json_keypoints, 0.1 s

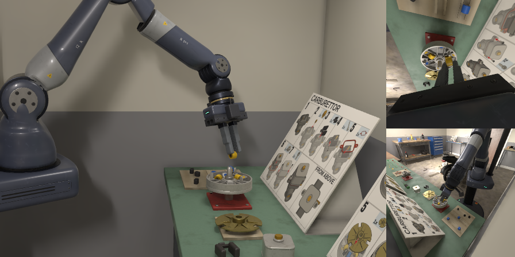R 523 -266 952, 0 -40 -92, 100 -3 1, 14. Camera -357 -1246 1276, 59 78 -20, 80 -60 2
{"arm": {"points": [523.5, -217.6, 1061.8, 506.3, -265.4, 951.7, 540.3, -266.5, 952.1]}}

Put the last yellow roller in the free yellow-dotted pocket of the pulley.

{"arm": {"points": [506.9, -251.3, 1058.9, 479.2, -296.1, 950.1, 506.0, -304.2, 950.3]}}
